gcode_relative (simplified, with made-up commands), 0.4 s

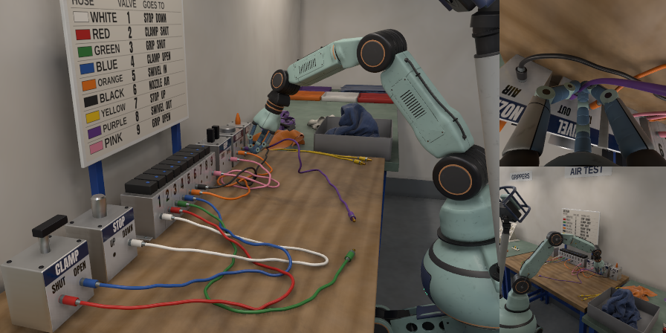R 594 -235 49, 42 0 -91, 1 100 0, 0, tips 0 -13 147, 5 1 149, -4 3 149. Base. Camera 181 1199 461, 27 -91 -30, -96 -28 -1

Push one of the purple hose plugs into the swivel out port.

G91 G1 X23.9 Y-0.4 Z-0.5 A0.0 B0.0 C0.0 S31.4
M100 (thumb) 0.0 7.2 -5.2
M100 (index) -8.1 -4.7 -10.7
M100 (middle) 8.5 -5.1 -11.0
M100 (base) -0.4 0.0 0.0
